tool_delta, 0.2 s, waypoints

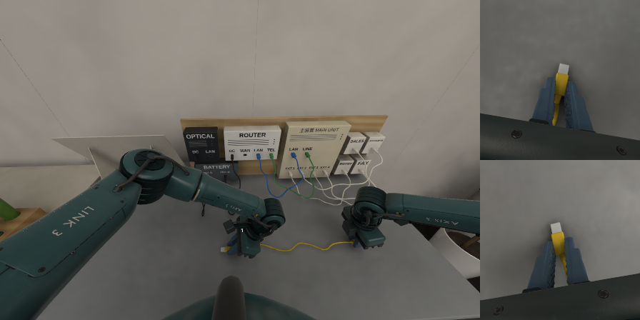R 377 526 263, 24 97 2, 7 0 -100, 14. L -28 533 243, -52 85 -3, -5 0 100, 14. Base. Camera 1329, 0 60 80, 100 0 0

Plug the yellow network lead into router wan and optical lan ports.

R501500497500500500486 L502500497500500500486 B500500500
